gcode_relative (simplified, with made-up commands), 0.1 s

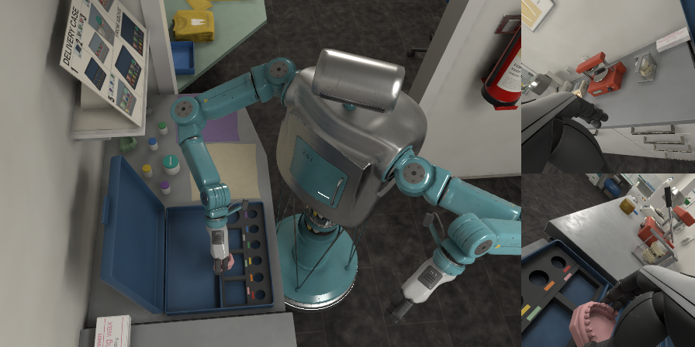R 480 -44 101, 0 0 -100, 68 73 0, 52, tips 16 14 124, 23 78 128, 4 82 126. L 329 415 419, 0 0 -100, -100 0 0, 96, tips 15 12 123, 21 -106 124, 4 -106 125. Base. Camera 827 399 1454, -40 -36 -84, -71 70 4

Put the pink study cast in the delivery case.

T1 G91 G1 X6.6 Y17.4 Z-5.5 A0.0 B-0.2 C1.7 S36.7
